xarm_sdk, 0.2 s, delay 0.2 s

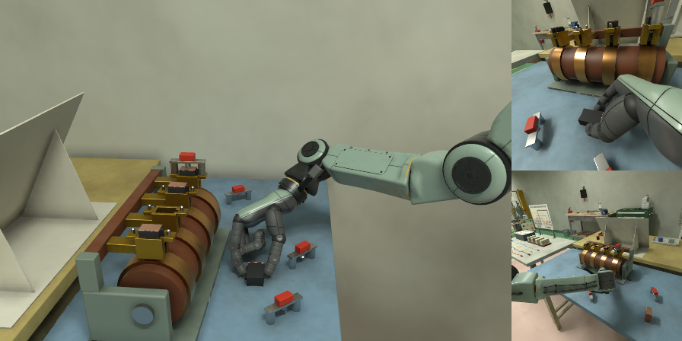R 598 -200 818, -1 64 -76, 100 1 0, 18, tips 21 30 149, 20 80 150, 8 53 77, -14 50 69. Base. Camera 528 546 1332, 8 -92 -38, -100 -8 -1
arm.set_servo_cartesian([597.9, -199.8, 817.6, 179.8, -40.1, 90.8])
arm.set_gripper_position(130)
arm.move_thumb(21.0, 30.1, 148.7)
arm.move_index(20.1, 80.4, 149.9)
arm.move_middle(8.3, 53.4, 76.8)
arm.move_ring(-13.5, 50.4, 68.5)
base.move(0.0, 0.0, 0.0)

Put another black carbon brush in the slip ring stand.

arm.set_servo_cartesian([597.9, -198.4, 822.3, 180.2, -35.9, 90.6])
arm.set_gripper_position(21)
arm.move_thumb(21.0, 35.3, 147.7)
arm.move_index(21.1, 76.5, 148.9)
arm.move_middle(8.2, 53.0, 79.1)
arm.move_ring(-13.5, 50.9, 70.2)
